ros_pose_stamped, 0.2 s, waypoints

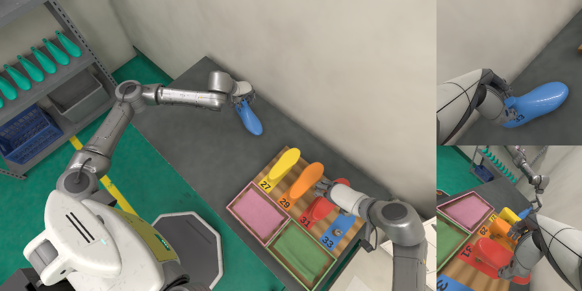R 579 -385 173, 10 -1 -100, 11 99 0, 74, tips 11 6 134, 25 96 136, 6 96 136, -11 97 131. L 765 109 82, 0 1 -100, -93 36 0, 24, tips 15 -31 134, 26 -71 135, 6 -72 135, -11 -71 131. Base. Camera 274 -237 978, 26 31 -91, 65 -76 -7
right_pose: {position: {x: 0.5788, y: -0.3850, z: 0.1734}, orientation: {x: 0.053, y: 0.997, z: -0.003, w: 0.049}}
right_gripper: {position: 0.0742}
right_thumb: {thumb_x: 0.0112, thumb_y: 0.0059, thumb_z: 0.1342}
right_index: {index_x: 0.0253, index_y: 0.0963, index_z: 0.1356}
right_middle: {middle_x: 0.0063, middle_y: 0.0963, middle_z: 0.1357}
right_ring: {ring_x: -0.0113, ring_y: 0.0970, ring_z: 0.1312}
left_pose: {position: {x: 0.7652, y: 0.1091, z: 0.0820}, orientation: {x: -0.568, y: 0.823, z: 0.002, w: 0.003}}
left_gripper: {position: 0.0242}
left_thumb: {thumb_x: 0.0154, thumb_y: -0.0311, thumb_z: 0.1339}
left_index: {index_x: 0.0257, index_y: -0.0706, index_z: 0.1349}
left_middle: {middle_x: 0.0062, middle_y: -0.0723, middle_z: 0.1355}
left_ring: {ring_x: -0.0110, ring_y: -0.0710, ring_z: 0.1311}
base: {forward: 0.0000, left: 0.0000, turn_left: 0.000}

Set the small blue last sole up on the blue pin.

right_pose: {position: {x: 0.5788, y: -0.3850, z: 0.1812}, orientation: {x: 0.053, y: 0.997, z: -0.003, w: 0.049}}
right_gripper: {position: 0.0764}
right_thumb: {thumb_x: 0.0113, thumb_y: 0.0048, thumb_z: 0.1342}
right_index: {index_x: 0.0253, index_y: 0.0977, index_z: 0.1356}
right_middle: {middle_x: 0.0063, middle_y: 0.0973, middle_z: 0.1357}
right_ring: {ring_x: -0.0113, ring_y: 0.0976, ring_z: 0.1311}
left_pose: {position: {x: 0.7657, y: 0.1085, z: 0.0899}, orientation: {x: -0.568, y: 0.823, z: 0.008, w: 0.011}}
left_gripper: {position: 0.0093}
left_thumb: {thumb_x: 0.0191, thumb_y: -0.0675, thumb_z: 0.1184}
left_index: {index_x: 0.0231, index_y: -0.0514, index_z: 0.1283}
left_middle: {middle_x: 0.0057, middle_y: -0.0595, middle_z: 0.1307}
left_ring: {ring_x: -0.0110, ring_y: -0.0664, ring_z: 0.1300}
base: {forward: 0.0002, left: 0.0001, turn_left: 0.000}
